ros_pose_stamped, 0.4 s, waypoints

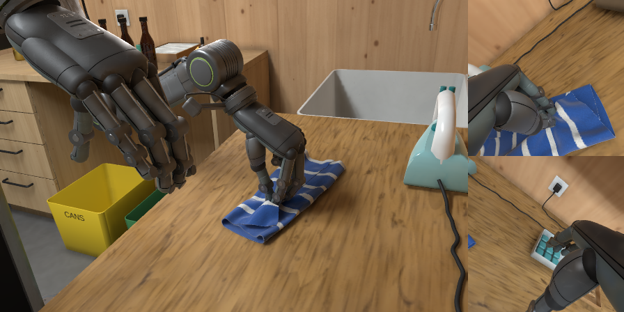R 680 -202 226, 0 0 -100, 100 0 0, 114, tips 18 -13 147, 25 124 148, 5 125 149, -15 125 145, -33 123 122. L 743 70 31, -1 -2 -100, -100 7 1, 0, tips 18 -48 149, 29 -62 150, 8 -62 150, -12 -51 67, -26 -50 61. Camera 961 -512 410, -40 81 -43, 91 41 -7
right_pose: {position: {x: 0.6795, y: -0.2023, z: 0.2256}, orientation: {x: -0.707, y: -0.707, z: 0.001, w: 0.001}}
right_gripper: {position: 0.1142}
right_thumb: {thumb_x: 0.0177, thumb_y: -0.0126, thumb_z: 0.1470}
right_index: {index_x: 0.0251, index_y: 0.1241, index_z: 0.1484}
right_middle: {middle_x: 0.0047, middle_y: 0.1246, middle_z: 0.1491}
right_ring: {ring_x: -0.0149, ring_y: 0.1251, ring_z: 0.1447}
right_little: {little_x: -0.0334, little_y: 0.1230, little_z: 0.1224}
left_pose: {position: {x: 0.7435, y: 0.0700, z: 0.0313}, orientation: {x: 0.682, y: -0.731, z: 0.004, w: 0.012}}
left_gripper: {position: 0.0000}
left_thumb: {thumb_x: 0.0178, thumb_y: -0.0480, thumb_z: 0.1492}
left_index: {index_x: 0.0287, index_y: -0.0616, index_z: 0.1498}
left_middle: {middle_x: 0.0080, middle_y: -0.0616, middle_z: 0.1501}
left_ring: {ring_x: -0.0118, ring_y: -0.0509, ring_z: 0.0667}
left_little: {little_x: -0.0261, little_y: -0.0499, little_z: 0.0606}

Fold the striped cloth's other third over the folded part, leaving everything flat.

right_pose: {position: {x: 0.6796, y: -0.2023, z: 0.2255}, orientation: {x: -0.707, y: -0.707, z: 0.000, w: 0.000}}
left_pose: {position: {x: 0.7503, y: 0.0690, z: 0.0309}, orientation: {x: 0.682, y: -0.731, z: 0.004, w: 0.012}}
left_gripper: {position: 0.0360}
left_thumb: {thumb_x: 0.0179, thumb_y: -0.0265, thumb_z: 0.1480}
left_index: {index_x: 0.0294, index_y: -0.0836, index_z: 0.1504}
left_middle: {middle_x: 0.0077, middle_y: -0.0834, middle_z: 0.1488}
left_ring: {ring_x: -0.0117, ring_y: -0.0477, ring_z: 0.0771}
left_little: {little_x: -0.0247, little_y: -0.0463, little_z: 0.0688}
